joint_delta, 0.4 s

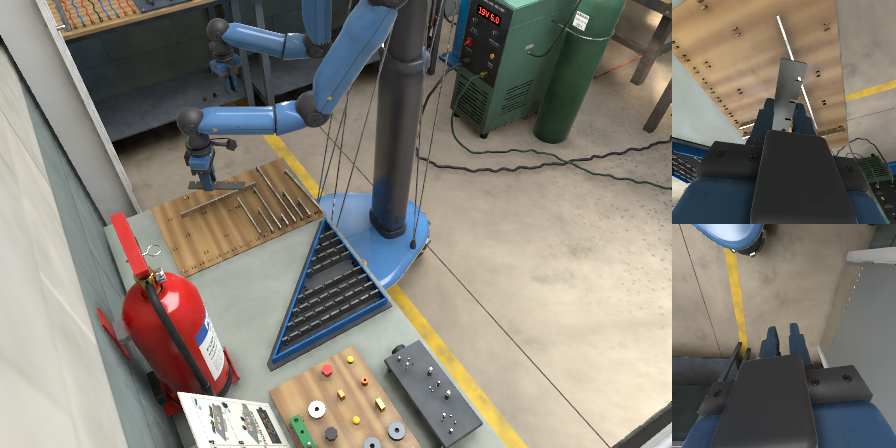R joints 27 -6 111 0 -105 -138, 361 -361 122, 0 0 -100, 94 35 0, 18. L joints -17 24 73 0 -97 -10, 561 71 126, 0 0 -100, -45 -89 0, 29. Torso joints 746. Base. Camera 656 1185 1154, -27 -59 -76, -90 43 -2

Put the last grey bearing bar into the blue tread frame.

R501500500500500499500 L450538439502523999472 B500500500
